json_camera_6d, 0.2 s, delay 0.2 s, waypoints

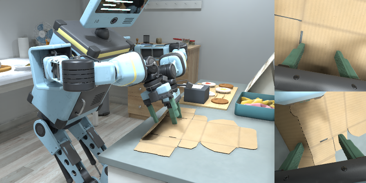R 113 98 1061, 39 92 9, 84 -31 -45, 80. L 174 117 1194, 24 96 15, -39 24 -89, 70. Base. Camera 447, 1 -96 -27
{"right": {"position": [0.113, 0.098, 1.061], "rotation": [0.380, -0.249, 0.891, 0.841, -0.309, -0.445], "gripper": 0.080}, "left": {"position": [0.174, 0.117, 1.194], "rotation": [0.888, -0.156, -0.432, -0.390, 0.241, -0.888], "gripper": 0.070}, "base": [0.000, 0.000, 0.000]}

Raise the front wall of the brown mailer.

{"right": {"position": [0.093, 0.085, 1.068], "rotation": [0.389, -0.247, 0.887, 0.832, -0.320, -0.454], "gripper": 0.080}, "left": {"position": [0.174, 0.128, 1.199], "rotation": [0.889, -0.142, -0.436, -0.397, 0.240, -0.886], "gripper": 0.070}, "base": [0.000, 0.000, 0.000]}
